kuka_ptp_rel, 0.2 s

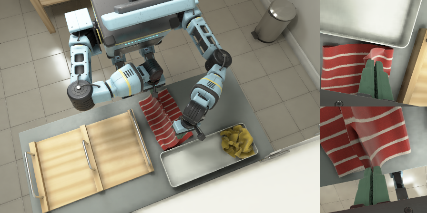R joints 128 17 -94 119 -83 85 -78, 362 -16 86, 5 0 -100, 0 -100 0, 2. L joints 113 11 -71 67 80 -88 54, 630 18 124, 17 -24 -96, -1 -97 24, 2. Torso joints 412. Base. Camera 828 -200 1205, -32 16 -94, 35 93 4

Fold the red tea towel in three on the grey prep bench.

R: PTP_REL {A1 -0.64, A2 -1.48, A3 -0.62, A4 -0.76, A5 -1.13, A6 -0.44, A7 0.76}
R: GRIP(0.6)
L: PTP_REL {A1 -0.83, A2 1.30, A3 0.17, A4 0.96, A5 0.01, A6 0.23, A7 -0.44}
L: GRIP(0.0)
